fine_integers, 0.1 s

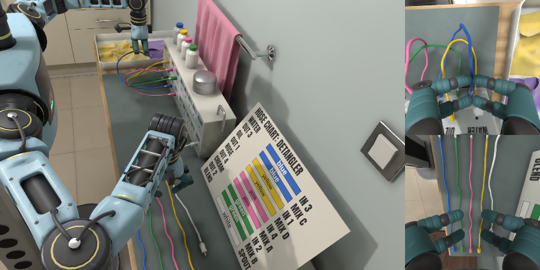R 362 -261 907, 0 0 -100, 100 0 0, 24, tips 19 -20 109, 19 20 109, -19 20 109, -19 -20 109. L 436 400 926, 0 1 -100, 7 100 1, 0, tips 19 8 109, 19 -8 109, -19 -8 107, -19 8 106. Base. Camera 224 -723 1590, 31 65 -69, 93 -34 10
36245,-26071,90719,22214,22191,-13,2404,1856,-1998,10898,1857,2026,10934,-1857,2026,10891,-1857,-2028,10932,43561,40026,92564,1125,31380,95,0,1858,784,10906,1857,-836,10912,-1857,-778,10656,-1857,772,10605,0,0,0

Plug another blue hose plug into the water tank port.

36248,-26078,90720,22212,22190,-3,2402,1856,-2037,10897,1857,2083,10880,-1857,2063,10882,-1857,-2091,10856,40834,38568,95186,2647,31326,0,0,1857,481,10674,1857,-405,10657,-1857,-838,10644,-1857,759,10590,7,1,1
